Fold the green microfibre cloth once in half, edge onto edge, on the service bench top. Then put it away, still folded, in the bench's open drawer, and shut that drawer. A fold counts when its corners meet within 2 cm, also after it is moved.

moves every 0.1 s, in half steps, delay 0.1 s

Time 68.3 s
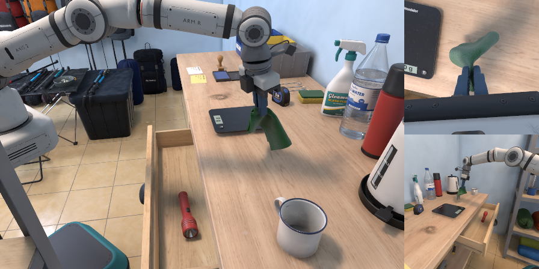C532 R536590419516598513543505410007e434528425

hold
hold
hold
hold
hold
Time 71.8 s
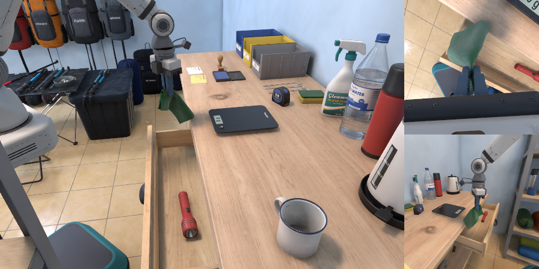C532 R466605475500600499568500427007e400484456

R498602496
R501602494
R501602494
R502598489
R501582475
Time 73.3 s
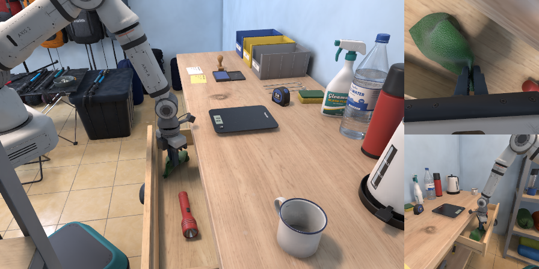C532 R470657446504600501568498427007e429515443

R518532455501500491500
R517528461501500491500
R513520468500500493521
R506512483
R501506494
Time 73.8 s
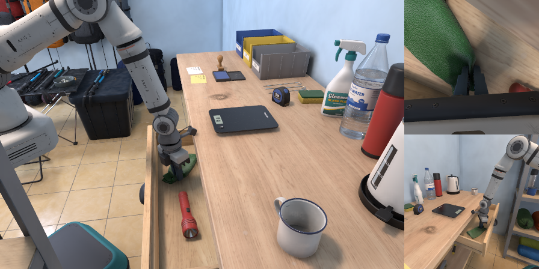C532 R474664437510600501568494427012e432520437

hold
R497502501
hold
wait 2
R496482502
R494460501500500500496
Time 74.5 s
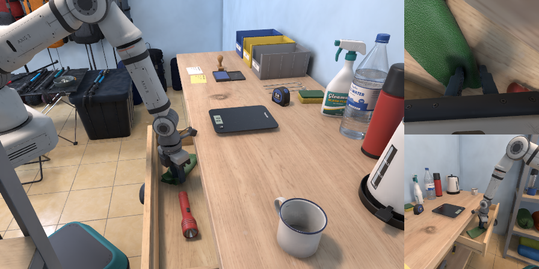C532 R474663437510600501568494427028e431519437

R494442506
R492434514498500503486
R485422528498500508500
R481414538498500511489
R478414540500500512500
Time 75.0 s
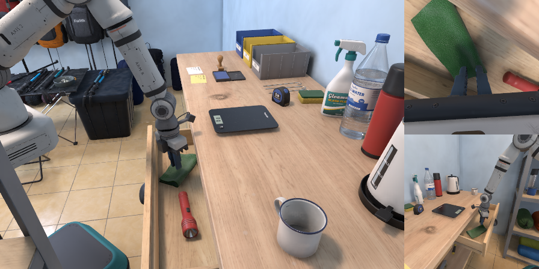C532 R471646441507600500568495427010e422504441

R480424537501500510495
R486442531500500507500
R489460521499500506500
R494480510
hold
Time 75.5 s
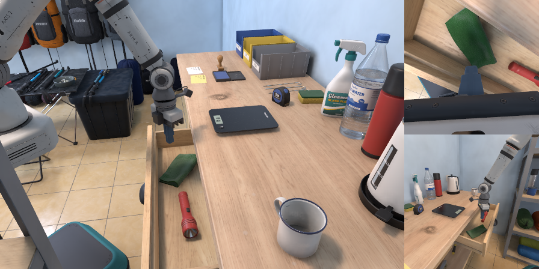C532 R467630449500600499568500427000e414495445

hold
hold
R478500501501500498500
R452500501
R426498502500500496500
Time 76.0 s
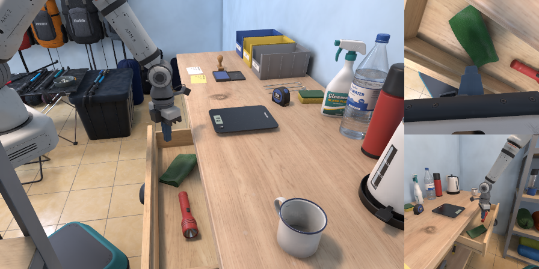C532 R462630449500600500568500427000e412493445

R409500503500500493500
R398506501501500491500
R400518502502500492500
R429552501502500489500
R462586500502500489500
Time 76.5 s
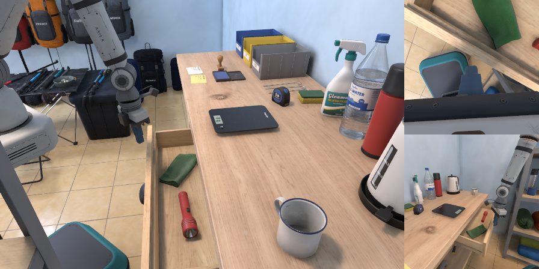C532 R439635449509600501568494427000e407488446

R486600501502500489500
R497596501502500489500
R509572501502500489500
R522548502502500489500
R535526505502500485500
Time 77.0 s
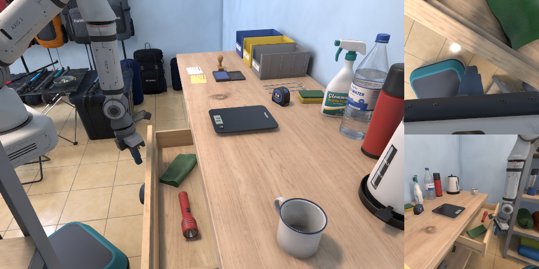C532 R439657450518598502567489427000e423506447

R544512506502500482500
R556506508503500476500
R571506511504498470500
R584508512505498465500
R584510512506500464500
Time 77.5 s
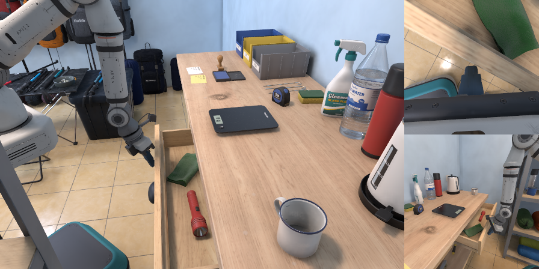C532 R454659452540591506564476427000e427513448

R583510511505500461500
R580510511504500463500
R580510511506500464500
R582510513506500464500
R583510511506500464500
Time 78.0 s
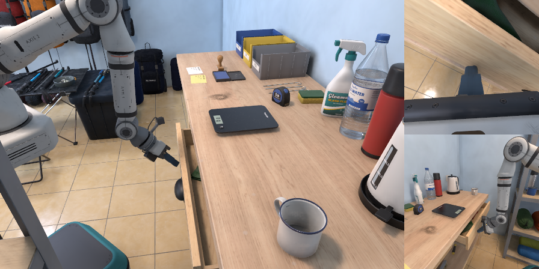C532 R475661455569572510553460425000e434526449

R580510511506500464500
R575512511505500465500
R569512510503500469500
R554510507503500476500
R536506506502500485500
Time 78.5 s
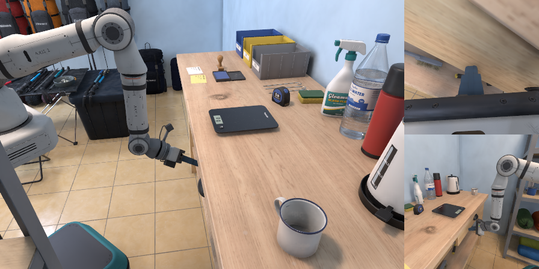C532 R494664458587548512539449423000e439542450

R518504502501500494500
hold
hold
hold
R500500500
R504500500
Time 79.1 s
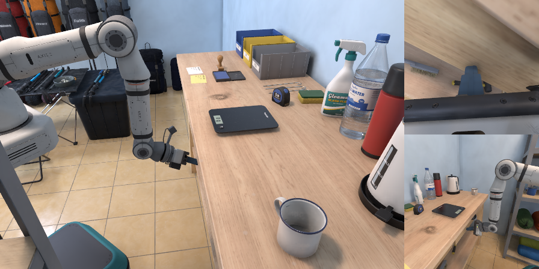C532 R496664458588546513538449423000e440544449

R511500502
R512500503
R512500503
R511500502
R512500500
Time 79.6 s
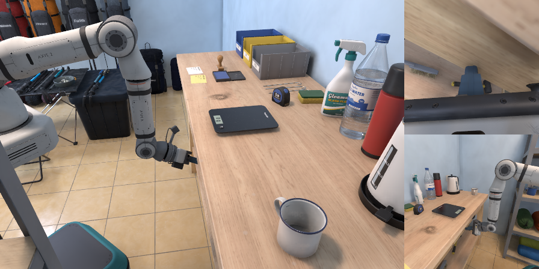C532 R499664458588546513538449423000e440545450

R512500500
R512500500
R518500502
R502502501
R502500501
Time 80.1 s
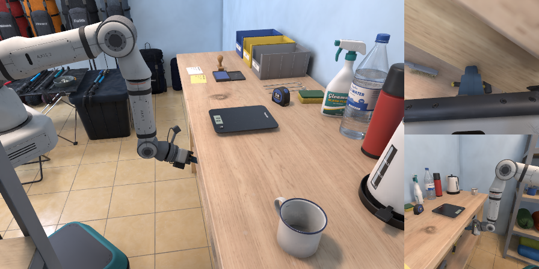C532 R499664458588546513538449423000e440545450

hold
hold
hold
hold
R482496496500500500514
R458492493500500500540
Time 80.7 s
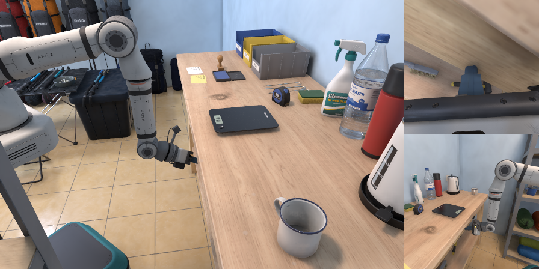C532 R499664458588546513538449423000e440544450

R432482489499500506540
R418472487498500515540
R416466488496500521540
R422466490497500524540
R440470494497500520540
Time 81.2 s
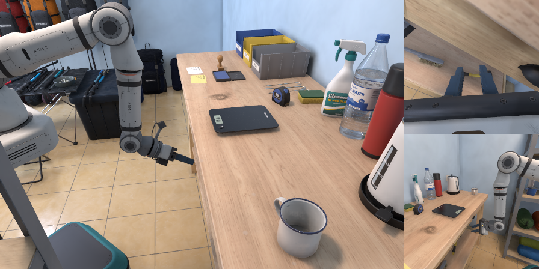C532 R480658455582556511543452424036e436530449

R459480494499500513540
R479490496499500509540
R494498499500500504540
R500500500500500500540
R500500500500500500533
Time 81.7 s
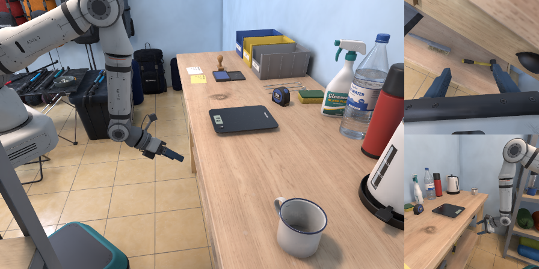C532 R473654454577563511548456424081e434525448

hold
hold
hold
hold
hold
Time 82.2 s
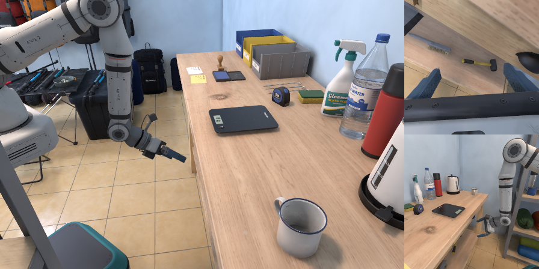C532 R473654454576564511548456424110e433524448

hold
hold
hold
hold
hold
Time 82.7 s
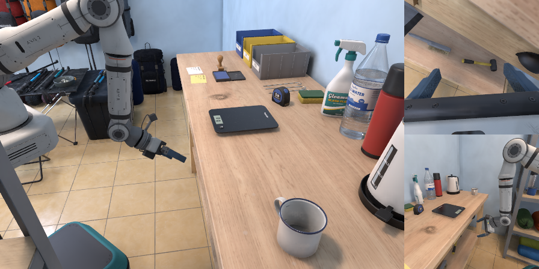C532 R473654454576564511548456424110e433524448

hold
hold
hold
hold
hold
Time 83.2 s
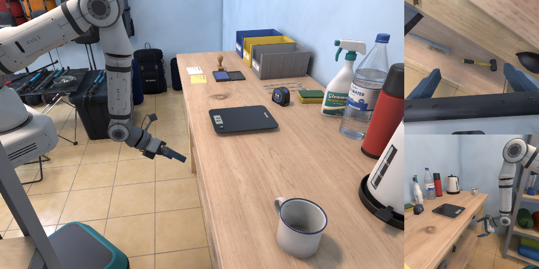C532 R473654454576564511548456424110e433524448

done
